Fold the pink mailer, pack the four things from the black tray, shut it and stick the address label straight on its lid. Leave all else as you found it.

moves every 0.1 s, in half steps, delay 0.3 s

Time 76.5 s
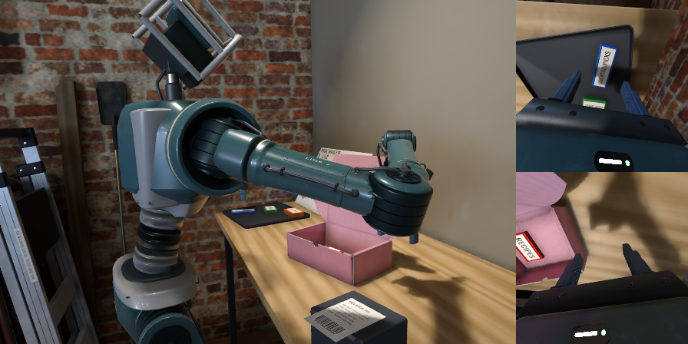C508 R573568445500600499558500418072e545529378 L477580626500600500493500600073e413513589

L497554501
L495560502
L497552503
L499544502
L501538503
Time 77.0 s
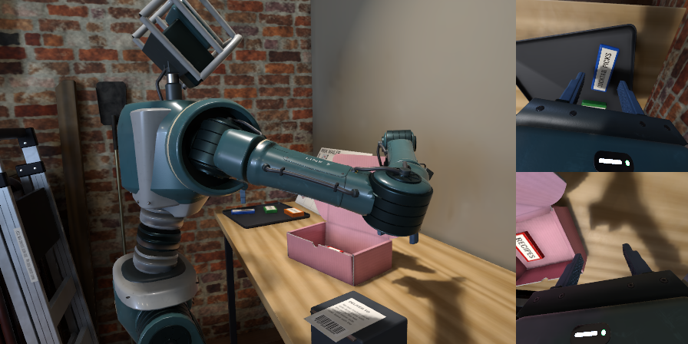C508 R573568445500600499558500418072e545529378 L477586626500600500493500600060e414514589

L499522502
L500506500
hold
hold
L500500500500500500460
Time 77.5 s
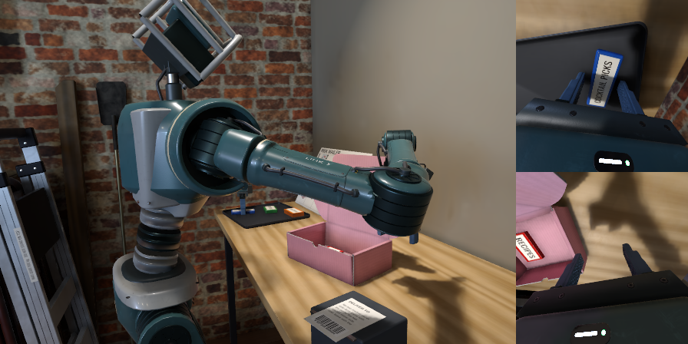C508 R573568445500600499558500418072e545529378 L477597626500600500493500600060e416517589

L500500500500500500460
L500500500500500500460
L500500500500500500460
L500500500500500500460
hold
